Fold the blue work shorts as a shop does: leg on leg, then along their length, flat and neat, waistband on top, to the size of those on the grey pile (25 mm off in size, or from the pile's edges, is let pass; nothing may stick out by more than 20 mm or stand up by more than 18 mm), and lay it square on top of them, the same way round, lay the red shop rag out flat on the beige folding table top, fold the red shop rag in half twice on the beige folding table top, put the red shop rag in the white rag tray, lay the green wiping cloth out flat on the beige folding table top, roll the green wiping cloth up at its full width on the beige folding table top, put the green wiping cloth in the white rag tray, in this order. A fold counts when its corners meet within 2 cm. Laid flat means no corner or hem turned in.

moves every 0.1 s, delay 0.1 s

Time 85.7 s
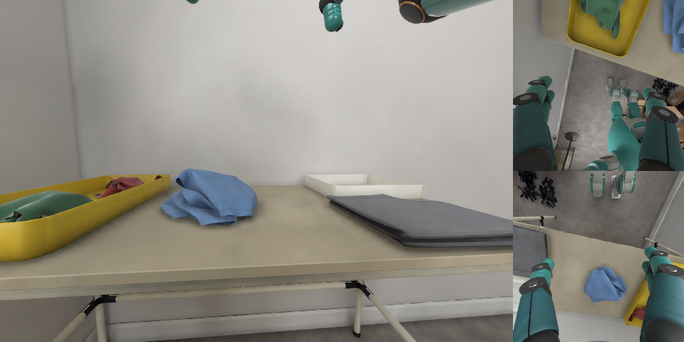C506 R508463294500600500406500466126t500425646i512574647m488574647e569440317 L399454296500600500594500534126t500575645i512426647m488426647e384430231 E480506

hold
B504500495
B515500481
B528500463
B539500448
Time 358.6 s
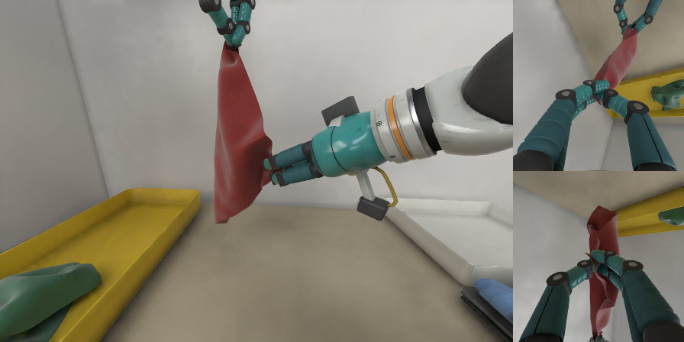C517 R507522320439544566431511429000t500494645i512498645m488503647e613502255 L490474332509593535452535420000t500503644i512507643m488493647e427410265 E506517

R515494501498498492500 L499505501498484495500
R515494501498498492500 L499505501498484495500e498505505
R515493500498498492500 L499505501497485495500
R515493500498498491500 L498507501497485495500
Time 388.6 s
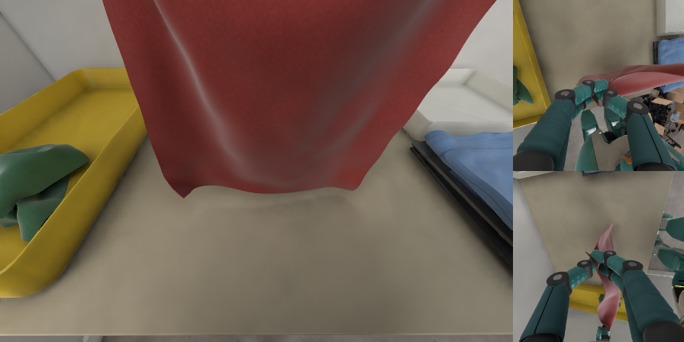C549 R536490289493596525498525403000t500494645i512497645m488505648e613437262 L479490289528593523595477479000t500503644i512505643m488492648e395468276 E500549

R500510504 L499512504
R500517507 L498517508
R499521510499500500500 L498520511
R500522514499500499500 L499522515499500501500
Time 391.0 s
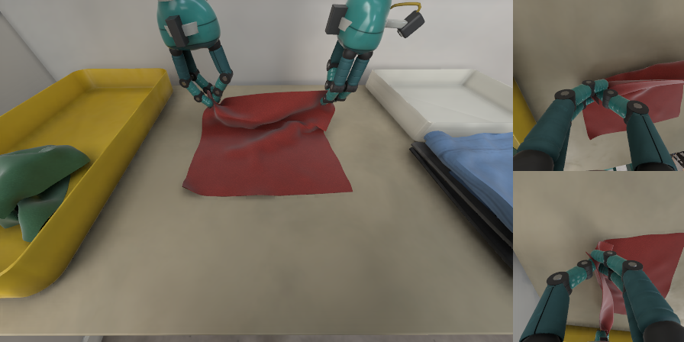C549 R535544336497599511499511401000t500494646i512497645m488505648e593469280 L478544336513599510598489481000t500503644i512505643m488492648e413489280 E500549

R501524517498500499500 L500522519498500503500
R501519518 L500519519
R501518517499500500500 L500518517500500501500
R500514514 L501514514
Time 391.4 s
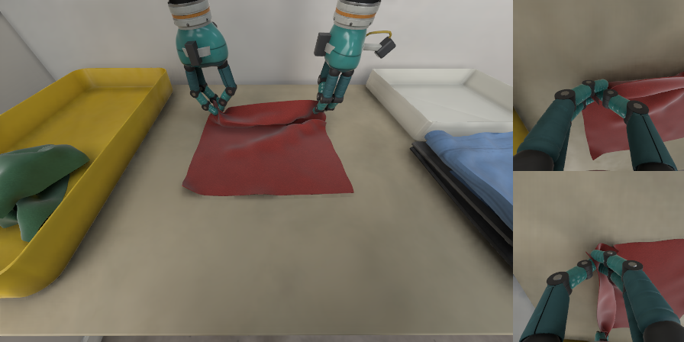C549 R536553343497600508499508400000t500494646i512497645m488505648e585475283 L478553344510599508598492482000t500503644i512505643m488492648e423490283 E500549

R499509511 L501509511
R500504506 L500504506
R500501502
hold
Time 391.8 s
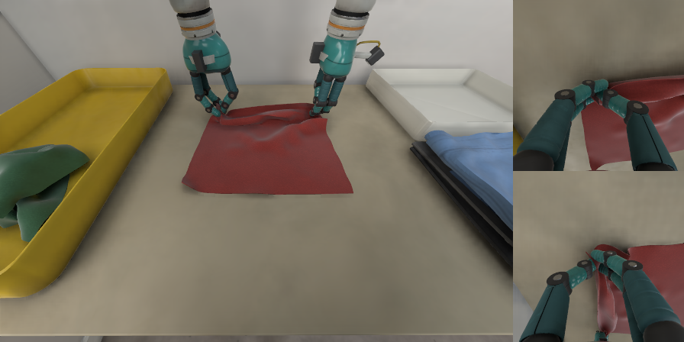C549 R536557347497600508500508400000t500494646i512497645m488505648e579478284 L479557348509599508598492482000t500503644i512505643m488492648e429490283 E500549

hold
L500501500
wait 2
R500498503501500500500 L500499502501499500500
R500498507503500501500e499495501 L500499505502498500500
R499498510504500502500 L500498508503498500500
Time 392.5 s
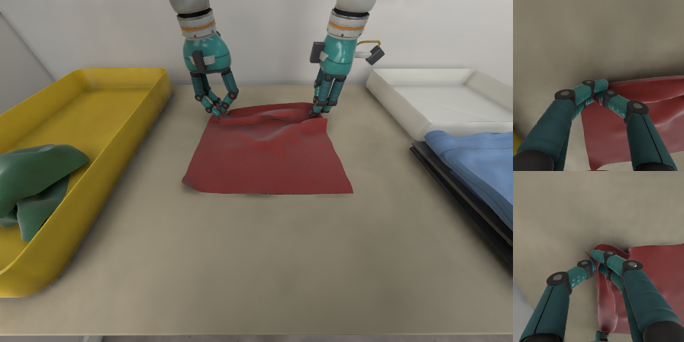C549 R536557348497600509499508400000t500494646i512497645m488505648e579478284 L479557348509599509598492482000t500503644i512505643m488492648e429490284 E500549

R500498513504500502500 L500499510504497500500
R500500514504500502500 L499501512505497500500
R501501515505500502500 L499501512505497500500
R501503514506500502500 L500503512505497499500
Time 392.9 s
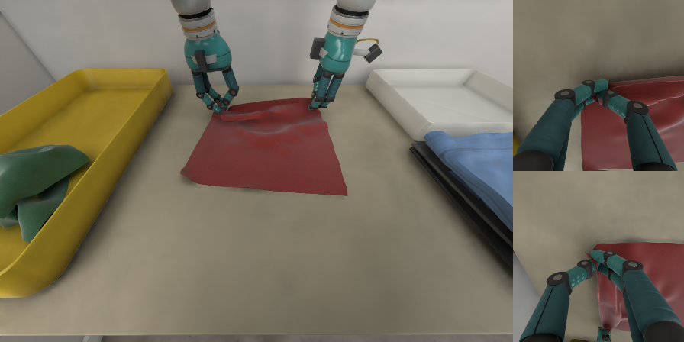C549 R536556353494599515499515401000t500494646i512497645m488505648e578478284 L478557352509599515599493486000t500503644i512505643m488492648e430490284 E500549

R501505513505500502500 L500505510504497498500
R501504510504500502500 L500505508503497499500
R500503507 L500504506502498499500
R500502503502500501500 L501502503
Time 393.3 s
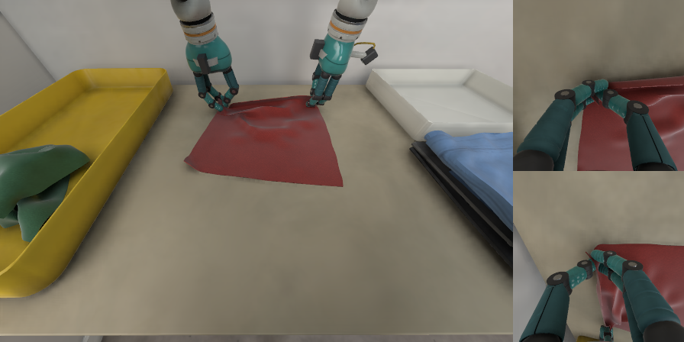C549 R536558359491597522498521402000t500494646i512497645m488505648e577480284 L478558357510597521599492490000t500503644i512505643m488492648e431491284 E500549

R500501500 L500501501501500500500
hold
hold
hold
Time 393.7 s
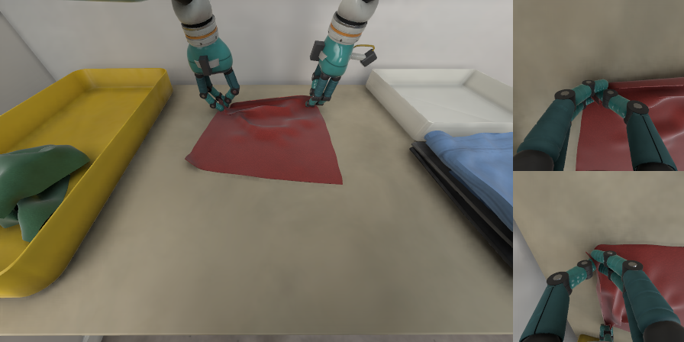C549 R536558360491597523498523403000t500494646i512497645m488505648e577480284 L479559358510597522599492490000t500503644i512505643m488492648e432491283 E500549

R501500502t500515492i500492496m500485492 L498499502t500488494i500503498m500515493
R501500504t500506496i500502499m500495495 L498498503t500498497i500494501m500506496
R500500503t500489499i500518501m500511498 Lt500514500i500484502m500492498
Rt500481500i500525501m500519498 Lt500519501i500471503m500483498
R500500500t500477501i500525502m500521499 L500500500t500524502m500481499
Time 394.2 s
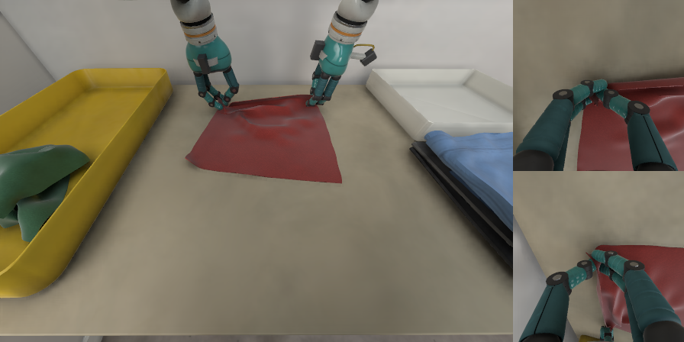C549 R536558361491597523498523403000t500494644i512500644m488507647e576481284 L478558359510597522599492490000t500504643i512503642m488491647e432491284 E500549

Ri500520501m500515500 Lt500518502i500478503m500486500
Rt500493500i500510501 Lt500509501
Rm500502500 Lm500499500
hold
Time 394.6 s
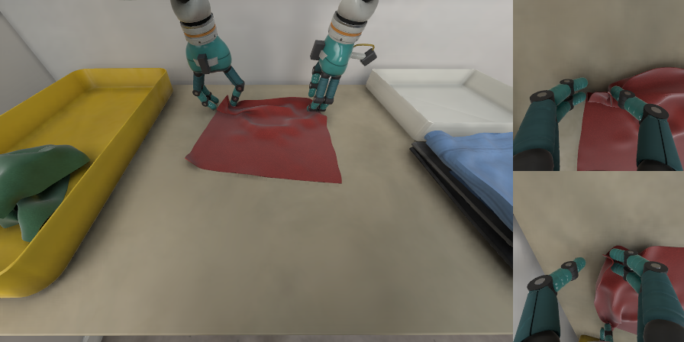C549 R537558361491597523498523403037t500472645i512525646m488526646e576481284 L478558359510597522599492490036t500527645i512475646m488473646e432491284 E500549

Rt500501500
hold
hold
R500500505502500500500 L499499504
R501500510504500501500 L499499508502500499500
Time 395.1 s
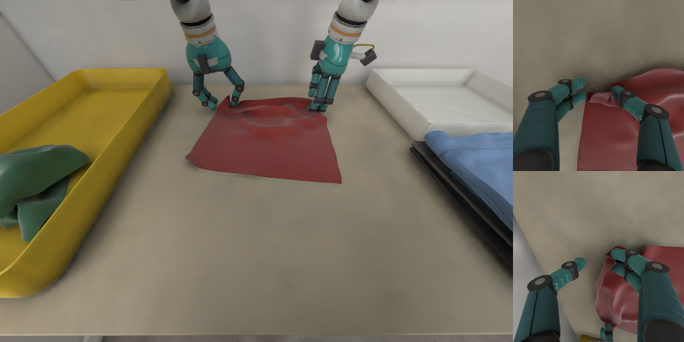C549 R537558361491597524498524403037t500473645i512526647m488527646e576481284 L478558359510597522599492490037t500528646i512474647m488474646e432491284 E500549

R501499514507500502500 L499498510504500498500
R501498515509500502500 L497496511505500498500
R503492512508500501500 L496491511505500498500
R504486508505500501500 L495486508505500498500
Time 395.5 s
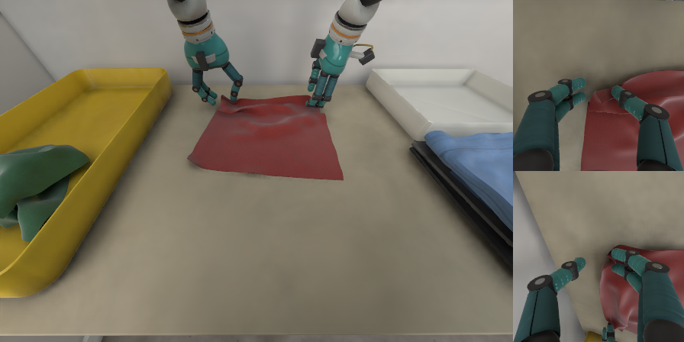C549 R537557367489593534498534406037t500473645i512527647m488527646e576481284 L477557363513595528599490490037t500528646i512474647m488474646e432490284 E500549

R504480505503500501500 L495481505504500498500
R503478503 L494480503503501498500
R504479500 L495480500502504500500e486490501
R505482497498500500500 L495483498500506502500
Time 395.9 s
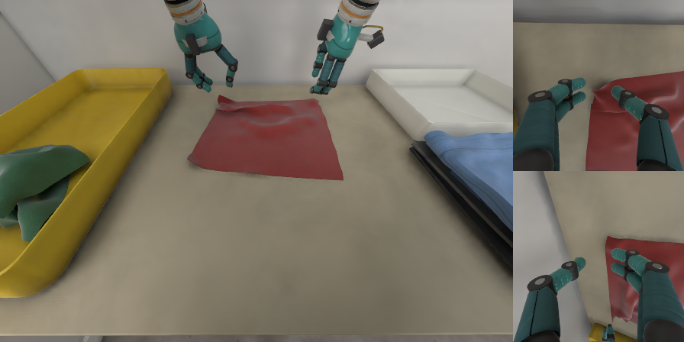C549 R539548369488592537497537407037t500473645i512527647m488527646e580478284 L475548366516593533599488488037t500528646i512474647m488474646e426489284 E500549

R506483493497500499500 L495483496499507503500
R506483490497500499500 L495484493499507503500
R506484487497500499500 L494485490499507503500
R506485484496500499500e515485497 L494486487499508503500
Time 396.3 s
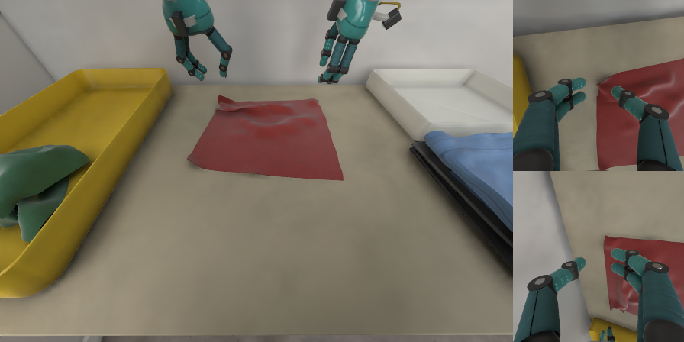C549 R541541366489593534498534406037t500473645i512527647m488527646e585473283 L472541363515594531597492477037t500528646i512474647m488474646e422484284 E500549

R506487482497500499500 L494487485499507503500
R506489481497500499500 L495488484499506503500
R505492483 L496490486499505502500
R504495487498500500500 L497494490499504502500
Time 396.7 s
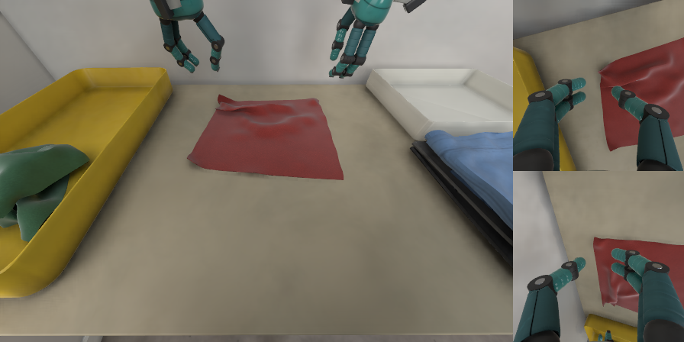C549 R544535358490595530498530405037t500473645i512527647m488527646e592467281 L470535357513595529595496468037t500528646i512474647m488474646e415482283 E500549

R502499493 L498498495
hold
R500500500
L500500500
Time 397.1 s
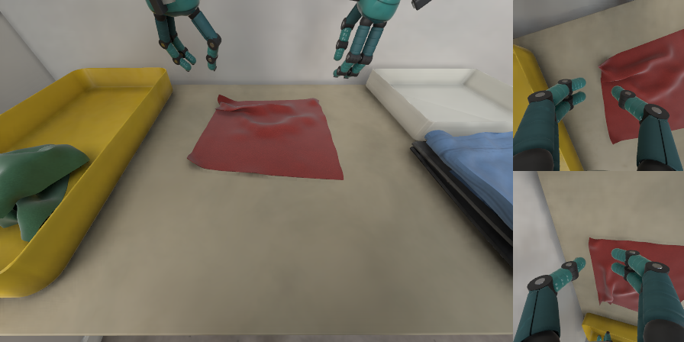C549 R544535355490595529498529404037t500473645i512527647m488527646e595466280 L469534355513595528594497465037t500528646i512474647m488474646e412481282 E500549

R499499499t500504500i500496500m500496500 Lt500495500i500504500m500503501
R493500495t500511500i500488500m500488500 L501500501501501500500t500487500i500512500m500511501
R487500491500499501500t500511500i500488500 L502500502501503501500t500487500i500512500m500511500
R479501486499499503500i500492500m500492500 L504501502501505502500t500497500i500504500m500505500
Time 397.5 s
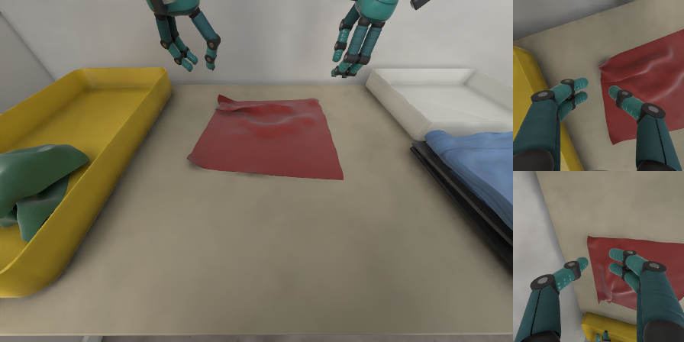C549 R542534353490595529498529404025t500479645i512521647m488521647e595466280 L469534355513595528593498464025t500521646i512480647m488479647e412481282 E500549

R473501482499500504500t500504499i500496499m500497499 L505502503501506502500t500494498i500504499m500505498
R469501479499500504500t500502500i500496500m500497500 L505503503502506503500t500497500i500503500m500504500
R468501478499499504500t500503499i500497499m500498499 L505504504502506503500t500494498i500504499m500504499
R467502478499499504500t500508497i500493498m500494498 L505505504502507503500t500491497i500507498m500506498
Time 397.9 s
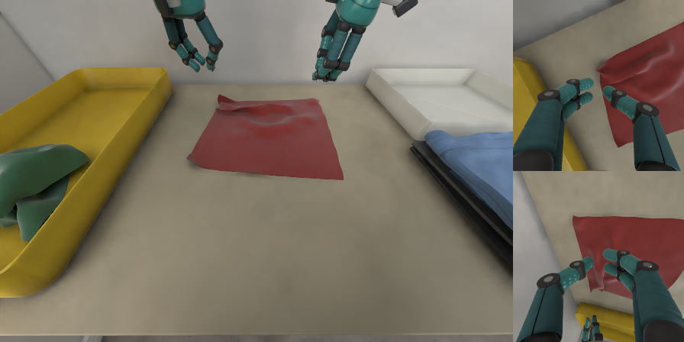C549 R530535345485595527497527404013t500485645i512514647m488515646e594467280 L471535356512595529590502456012t500514645i512485646m488485646e415481283 E500549

R468503479499499504500t500501500i500499500m500499500e491501503 L505506503502507503500t500500501i500501500m500502500
R469504480498499504500t500504499i500496499m500496499 L505507503502507503500t500498499i500502499m500502499
R469504480498499504500t500497502i500502501m500501501 L505508503502507503500t500504502i500498501m500499501
R470507480498499504500t500501500i500498500m500499500 L504510503502507503500t500503501i500499501m500499501
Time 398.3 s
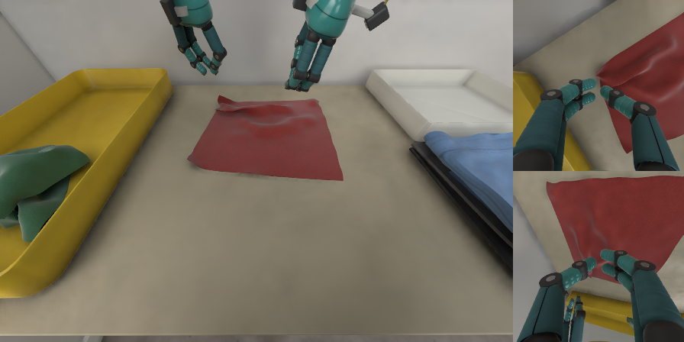C549 R516536336479594525497525403005t500489644i512510646m488512645e591468281 L474538358511595531584508447005t500511644i512489645m488488645e418482284 E500549

R470506483499500504500t500497502i500502501m500501502 L503509503502507503500
R471505483499500504500m500501501 L504509503502507503500
R472505483499499504500t500498501 L505510503502507503500
R472506484499499505500 L505510503502507503500
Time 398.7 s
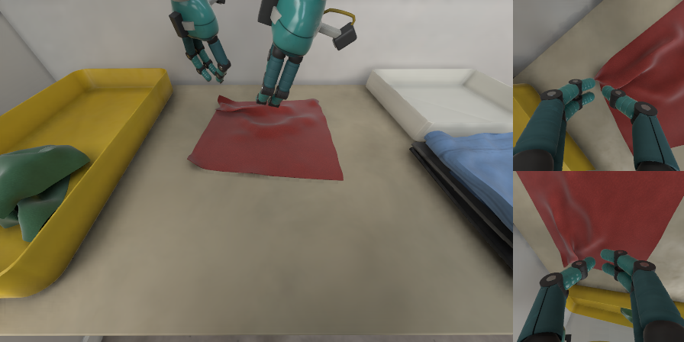C549 R502539328473593524496523403008t500487646i512512646m488513647e586472283 L475543359510594532577513438009t500514645i512487647m488487647e421483284 E500549

R472507485499499504500 L504510502502506503500
R472510485499499504500 L504511502501504502500
R472514486499499503500 L504512503501502500500
R474519487498500503500 L504515503e506504501
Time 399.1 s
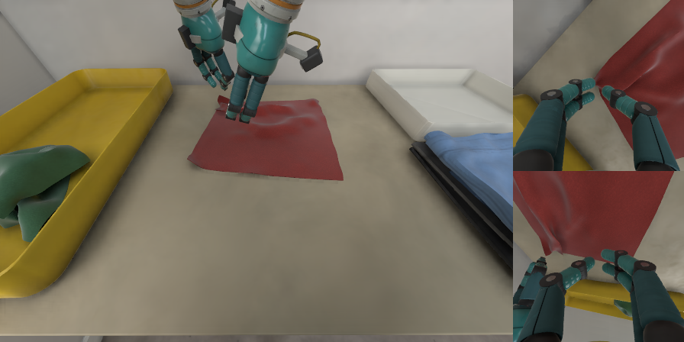C549 R490543321467592522496522402009t500486646i512512647m488513647e580476284 L477547360509594533572517432009t500514645i512487647m488487647e424485284 E500549

R474523488498500503500 L503516502500500500500
R476525489498499503500 L503516502
R479524492499499502500 L503515502
R484520494499500502500 L503514501
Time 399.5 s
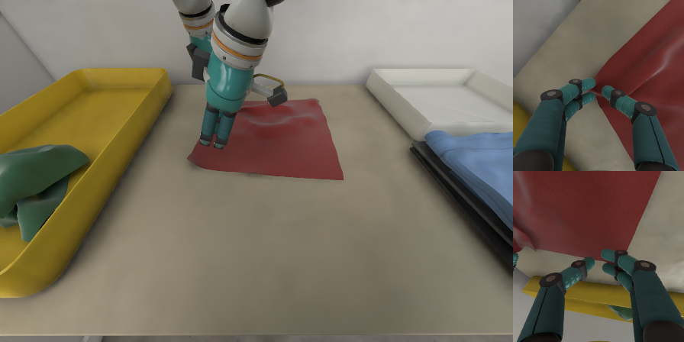C549 R479553316463591519496519402009t500486646i512512647m488513647e571484284 L479554361509594533572517432009t500514645i512487647m488487647e427487284 E500549

R489515495 L502511501
R495507498500500501500
R498502499
L500500499
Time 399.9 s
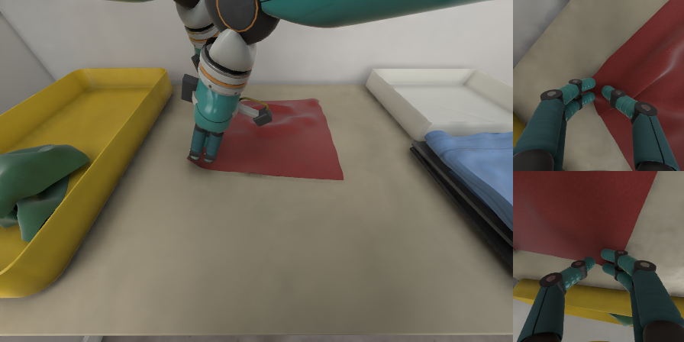C549 R474558315461591518496518402009t500486646i512512647m488513647e567489284 L480558362509594533572517432009t500514645i512487647m488487647e430489284 E500549

hold
hold
hold
R501502501 L500502499
R501504501 L500504498
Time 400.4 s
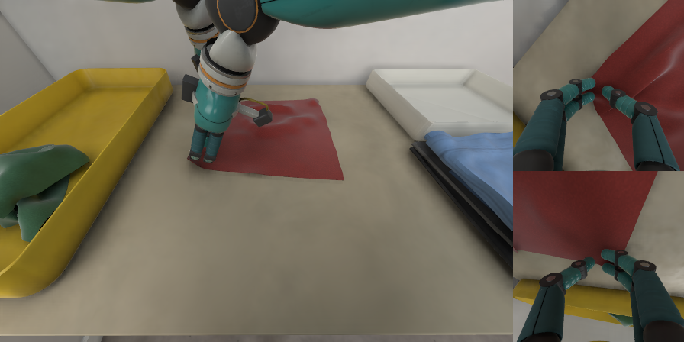C549 R474558315461590518496518402009t500486646i512512647m488513647e567489283 L480558361509594534572517432009t500514645i512487647m488487647e429489284 E500549

R500505501 L500505498500501500500
R500504501i500501500 L500504499
hold
hold
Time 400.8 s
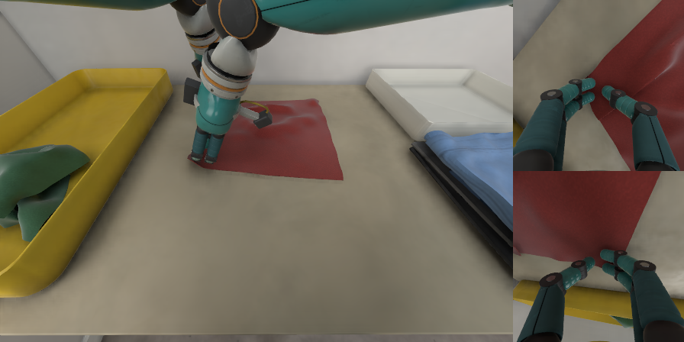C549 R474559315461590518496518402008t500486646i512510645m488513647e566489283 L480560361509594533571517432009t500513645i512487647m488487647e429490283 E500549

Ri500503502
Ri500504502
hold
Ri500505503
R501502500i500506503
L499501501
R501502500i500507503
hold
Ri500507503 L500501500500500501500t500501501
Ri500508503
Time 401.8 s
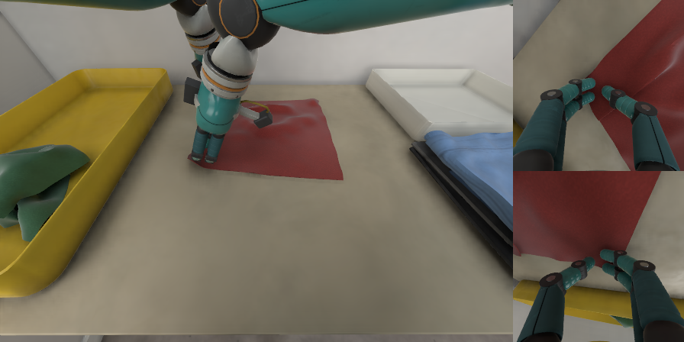C549 R475559315461590518496518402008t500486646i512511646m488513647e567489283 L480560361510594533571517432009t500513645i512487647m488487647e429491283 E500549

hold
R501502499i500508503 L499501501t500502501
Ri500509503
hold
R500502500i500509503 Lt500502500
hold
R500502497 L499501502
R499502494 L499501503t500502501
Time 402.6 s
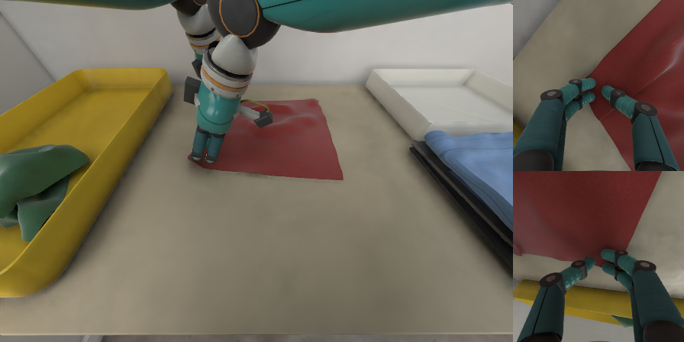C549 R475559315461590518496518402009t500486646i512512647m488513647e567489283 L479560361509594533571517432009t500514645i512487647m488487647e429490284 E500549

R499503493 L500501504
R498503493i500508502 L500501504
R499503492 L499501503
R499503492 L499501503
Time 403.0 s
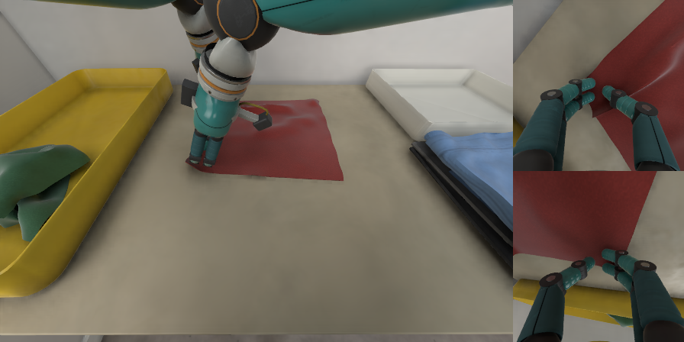C549 R474559313461590518496518402009t500486646i512513647m488513647e567489283 L479560362509594533571517432010t500514646i512487647m488487647e431490284 E500549

R499503493 L499501504
R498503493 L500501504
R498502492 L500500503
R499502492i500507503 L500500503t500500501
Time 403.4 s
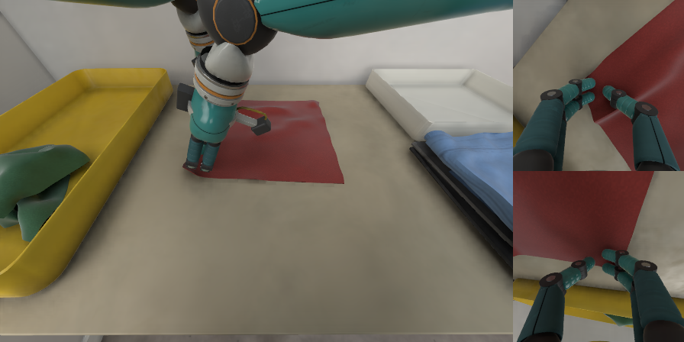C549 R473559310461590518496518402010t500486646i512513646m488513647e567490283 L479560363509594533571518432011t500515646i512487647m488487647e432490284 E500549

R499503493 L500501504t500499500
R499503493 L500501504
R499503495
Ri500507502
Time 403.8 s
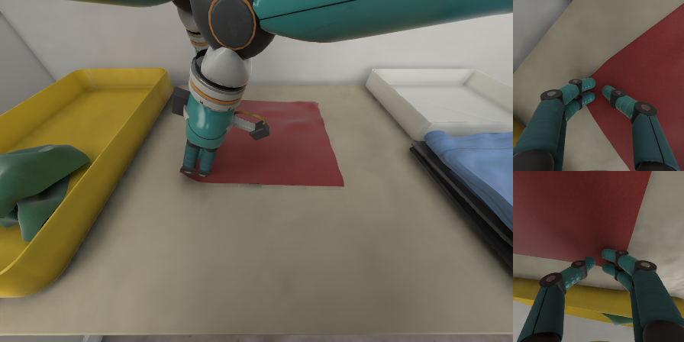C549 R473559307461590518496518402009t500486646i512513647m488513647e567490283 L479560364509594533571517432010t500514646i512487647m488487647e433490284 E500549

hold
hold
R499502498
R497502497 L498501502
R495502496 L497501503
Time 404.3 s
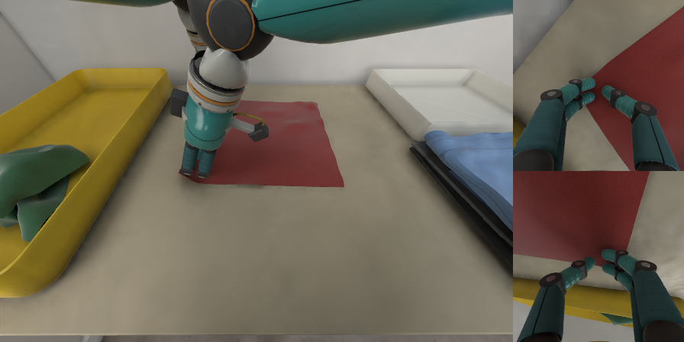C549 R473559306461590518496518402009t500486646i512513647m488513647e567490283 L479560365509594533571518432010t500514646i512487647m488487647e434490284 E500549

R494501495 L498501503
R494501495 L498501502
R495501496 L498501502t500500499
R495501496i500505502 L497501503
